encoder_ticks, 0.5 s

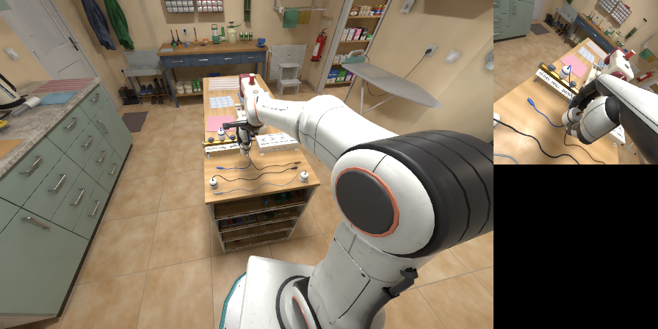R joints -25 6 106 -10 35 -7, 603 273 172, 0 1 -100, 92 39 0, 29, tips 21 39 176, 33 90 178, 8 89 178, -14 60 80, -31 59 72. Torso joints 480. Camera 20 169 686, 67 10 -74, 16 -99 0
1767,2122,3260,1938,2443,1972,29,21,39,176,33,90,178,8,89,178,-14,60,80,-31,59,72,480

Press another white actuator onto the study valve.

1780,2226,3090,1766,2544,2168,14,24,71,165,31,72,172,8,73,171,-14,61,80,-30,59,72,480
